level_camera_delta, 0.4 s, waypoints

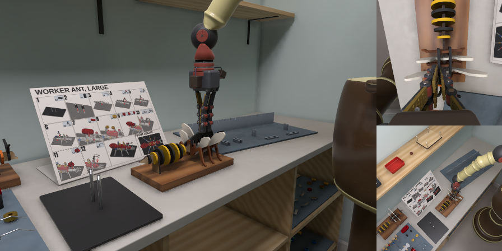R 49 202 862, 0 100 0, -68 0 73, 5. Base. Camera 338, 0 23 97, 100 0 0

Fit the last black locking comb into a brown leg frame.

R500506501500500500495 B500500500
